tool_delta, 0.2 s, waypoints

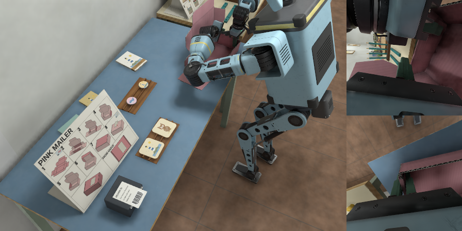R 368 1198 1551, 0 100 0, -58 0 -82, 10. L 289 1129 1593, 51 45 73, -26 89 -37, 0. Base. Camera 2041, 0 77 64, 100 0 0

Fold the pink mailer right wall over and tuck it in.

R500500500500500500499 L500501507500499500500 B500500500
